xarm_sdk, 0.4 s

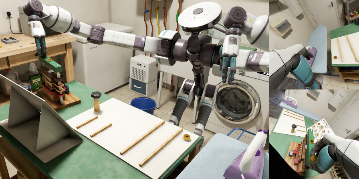R 707 -702 265, 0 0 -100, 67 74 0, 22, tips 21 37 153, 33 78 154, 9 80 154. L 514 251 286, 0 0 -100, -94 -34 0, 119, tips 21 14 152, 30 -130 154, 6 -130 154. Camera 1583 394 684, -78 -44 -44, -50 87 3
right.set_servo_cartesian([706.7, -702.1, 265.5, 179.9, -0.1, 137.8])
right.set_gripper_position(159)
right.move_thumb(21.1, 36.7, 153.1)
right.move_index(33.5, 78.5, 154.3)
right.move_middle(8.9, 80.2, 154.2)
left.set_servo_cartesian([514.0, 251.0, 286.1, 179.9, 0.0, -70.1])
left.set_gripper_position(850)
left.move_thumb(21.4, 13.6, 151.9)
left.move_index(29.9, -129.6, 153.6)
left.move_middle(5.8, -130.1, 154.5)

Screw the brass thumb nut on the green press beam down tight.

right.set_servo_cartesian([707.2, -701.7, 266.5, 180.0, -0.1, 117.7])
right.set_gripper_position(52)
right.move_thumb(22.2, 48.8, 149.7)
right.move_index(32.5, 72.5, 153.3)
right.move_middle(8.9, 74.2, 152.2)
left.set_servo_cartesian([514.2, 251.7, 285.8, 179.8, -0.1, -70.1])
